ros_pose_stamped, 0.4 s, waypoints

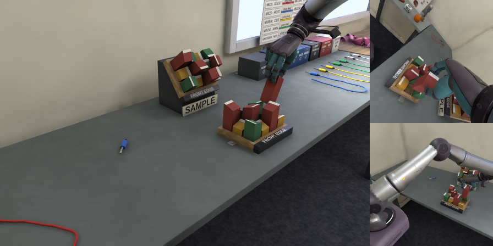R 586 -228 182, 15 15 -98, -3 99 15, 33, tips 15 23 124, 24 71 125, 6 71 125, -10 42 56, -22 42 51. Base. Camera 96 614 502, 65 -60 -46, -67 -74 0
pose: {position: {x: 0.5856, y: -0.2284, z: 0.1824}, orientation: {x: -0.007, y: 0.994, z: 0.074, w: 0.078}}
gripper: {position: 0.0330}
thumb: {thumb_x: 0.0151, thumb_y: 0.0229, thumb_z: 0.1239}
index: {index_x: 0.0237, index_y: 0.0711, index_z: 0.1252}
middle: {middle_x: 0.0060, middle_y: 0.0707, middle_z: 0.1251}
ring: {ring_x: -0.0101, ring_y: 0.0422, ring_z: 0.0562}
little: {little_x: -0.0218, little_y: 0.0419, little_z: 0.0512}
base: {forward: 0.0000, left: 0.0000, turn_left: 0.000}

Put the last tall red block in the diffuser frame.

pose: {position: {x: 0.5877, y: -0.2260, z: 0.1307}, orientation: {x: -0.012, y: 0.994, z: 0.075, w: 0.082}}
gripper: {position: 0.0185}
thumb: {thumb_x: 0.0160, thumb_y: 0.0389, thumb_z: 0.1200}
index: {index_x: 0.0227, index_y: 0.0618, index_z: 0.1233}
middle: {middle_x: 0.0064, middle_y: 0.0636, middle_z: 0.1228}
ring: {ring_x: -0.0106, ring_y: 0.0417, ring_z: 0.0567}
little: {little_x: -0.0213, little_y: 0.0416, little_z: 0.0515}
base: {forward: 0.0000, left: -0.0001, turn_left: 0.000}
